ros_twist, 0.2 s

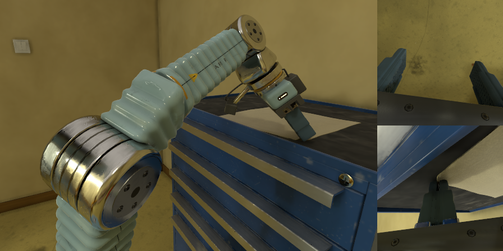R -25 -627 979, -33 -55 -77, 83 -56 4, 2. L 424 203 934, 0 0 -100, 0 100 0, 94. Camera -294 -200 1126, 83 -48 -29, -50 -87 0

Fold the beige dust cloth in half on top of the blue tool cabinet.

right_twist: {linear: {x: 0.004, y: -0.002, z: 0.008}, angular: {x: 0.00, y: 0.00, z: 0.00}}
right_gripper: {position: 0.000}
left_twist: {linear: {x: 0.000, y: 0.000, z: 0.000}, angular: {x: 0.00, y: 0.00, z: 0.00}}
left_gripper: {position: 0.094}
